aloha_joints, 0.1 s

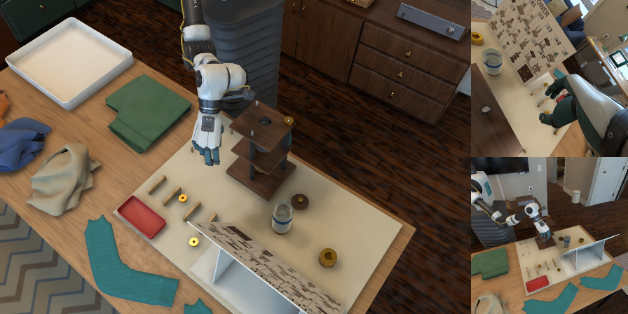R joints 42 18 80 -3 -95 32, 579 -415 250, -5 6 -100, 75 -65 -8, 41, tips 15 19 125, 23 74 126, 6 75 126, -10 41 66, -22 39 60. Torso joints 417. Base. Camera 1193 -683 1199, -50 27 -83, 51 86 -3
[0.734, 0.317, 1.404, -0.047, -1.657, 0.551, 0.43, 0.015, 0.019, 0.125, 0.023, 0.074, 0.126, 0.006, 0.075, 0.126, -0.010, 0.041, 0.066, -0.022, 0.039, 0.060, 0.417, 0.000, 0.000, 0.000]

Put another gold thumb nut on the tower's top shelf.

[0.632, 0.398, 1.398, 0.035, -1.558, 0.581, 0.44, 0.015, 0.018, 0.125, 0.023, 0.074, 0.126, 0.006, 0.074, 0.126, -0.010, 0.041, 0.066, -0.021, 0.039, 0.060, 0.417, 0.000, 0.000, 0.000]
